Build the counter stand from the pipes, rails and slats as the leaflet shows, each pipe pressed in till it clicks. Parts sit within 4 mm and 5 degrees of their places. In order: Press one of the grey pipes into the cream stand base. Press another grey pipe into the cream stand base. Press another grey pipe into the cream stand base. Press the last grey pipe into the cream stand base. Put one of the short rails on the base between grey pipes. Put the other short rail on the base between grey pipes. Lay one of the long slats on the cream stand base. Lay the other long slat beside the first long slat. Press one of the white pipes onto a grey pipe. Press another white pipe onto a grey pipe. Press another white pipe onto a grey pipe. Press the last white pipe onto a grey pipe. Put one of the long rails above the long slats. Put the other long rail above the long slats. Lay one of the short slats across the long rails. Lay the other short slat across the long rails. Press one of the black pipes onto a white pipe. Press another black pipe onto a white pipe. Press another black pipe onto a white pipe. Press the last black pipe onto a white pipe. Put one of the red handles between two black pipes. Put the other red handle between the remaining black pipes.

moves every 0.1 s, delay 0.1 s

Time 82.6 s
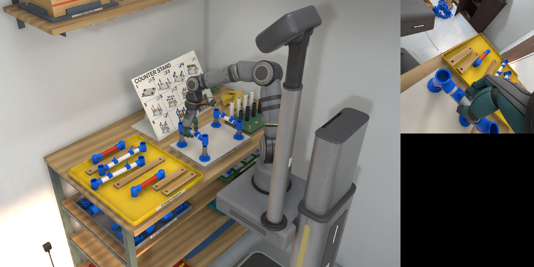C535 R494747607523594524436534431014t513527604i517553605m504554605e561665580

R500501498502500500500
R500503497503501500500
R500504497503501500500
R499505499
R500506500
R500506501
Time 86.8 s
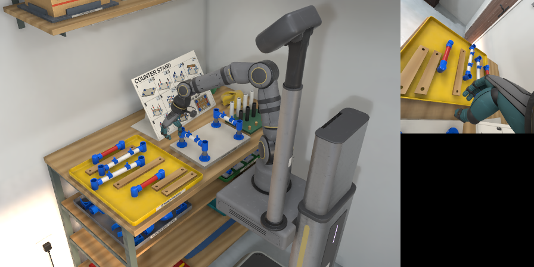C535 R474742594520597513405523481029t513519604i517560605m504560605e555660568

R468506479499526507500
R467509480500526507500
R466511480500527508500
R466514481500527508500
R468516482500527508500
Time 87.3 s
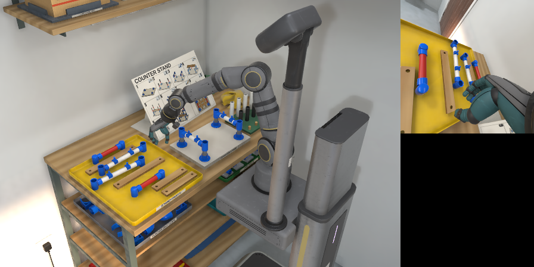C535 R460745585514599506403513518029t513519604i517560605m504560605e546660562

R469517482500526508500
R469518482500526508500
R469519482500526508500
R471521481500526508500
R475522483500524507500e470517478
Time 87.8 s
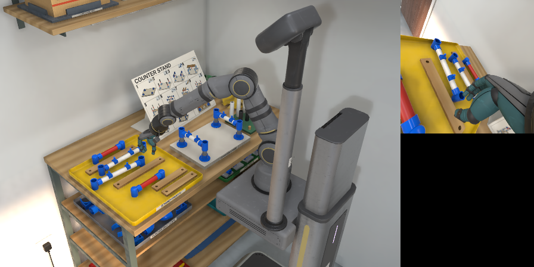C535 R448752578506600501414505550029t513519604i517560605m504560605e534664554

R480523486501520506500e473517481
R487517491501514504500
R493510496
hold
R499501501500501501500
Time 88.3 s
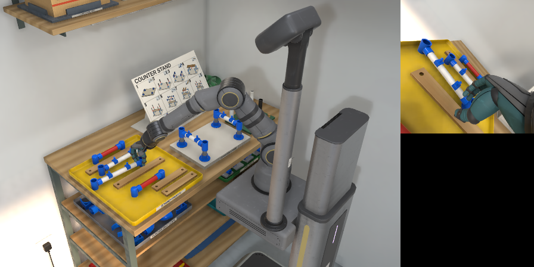C535 R442759573500600501426500567029t513519604i517560605m504560605e528668549

hold
hold
R501501500499500500500t500504500i501497500m500497500
R502502499t500509500i501492500m500492500
Rt500505500i500494500m500495500
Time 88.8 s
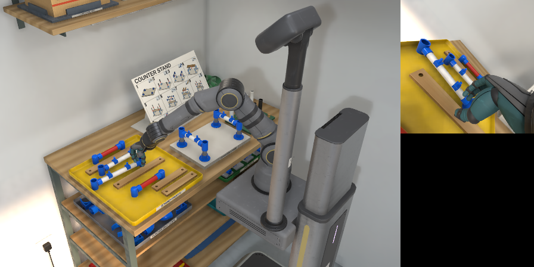C535 R441759573500600501427499568026t513520604i518559605m504559605e527669549

R502502499t501512497i499493498m500496499
R502510500t500501500i500498500m500498500
R502520500t500503500i500496500m500495500
R501526500i500498501
R501527500t500502500i500497500m500498500
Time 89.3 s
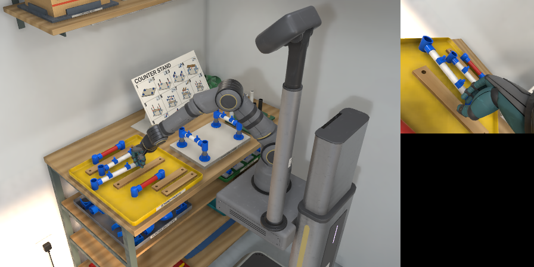C535 R442764573500600500427500568010t513528604i518551605m504551605e525670548

R501522500t501517494i500489496m500495498
R502516500t500501500i500498500m500499500
R504509498t500506498i500496499m500497499
R508505496t502514494i499490496m500494498
R510504493t500499500i499500500m499500500
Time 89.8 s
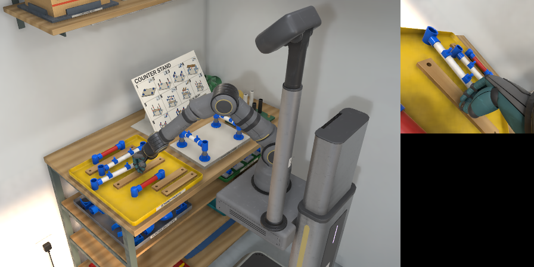C535 R443770572500600500427499568000t513537602i518544604m504546604e523672546

R511503491t501507497i500495498m500498499
R511504490t500492503i500505502m500504502
R511503490i501505502
R509500493i500506503
R505498496i500505502
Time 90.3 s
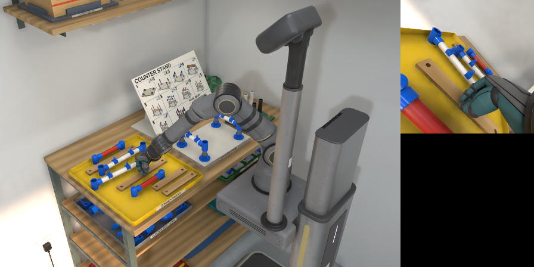C535 R446769569499600501427499568005t513531604i518549605m504548605e525670544

R500497501i500503501
R496496505
R495496506
Ri500498499
hold
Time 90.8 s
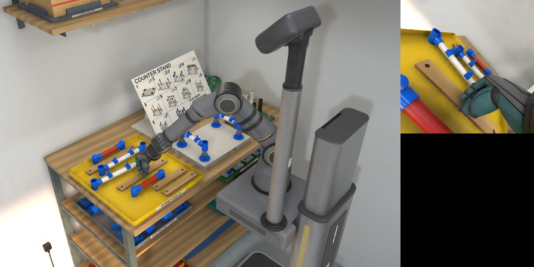C535 R446768569500600500427500568007t513530605i518551606m504549605e525670545

hold
Ri500499500
hold
Rt500497500i500502500m500503500
R498499504499498500500t500492500i500508500m500509500
R497499506499496500500t500486500i500514500m500514500
R497499506t500483500i500517500m500517500
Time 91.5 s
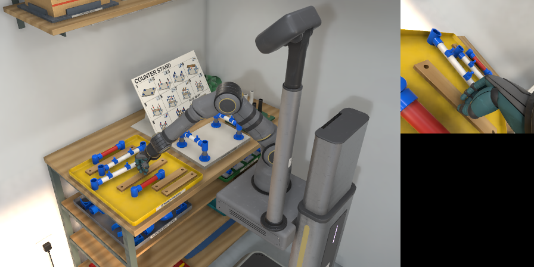C535 R445768570500600500426500567015t513526605i518553606m504554605e525670546

R498499504
hold
Rm500502500
R501502501
R501506501
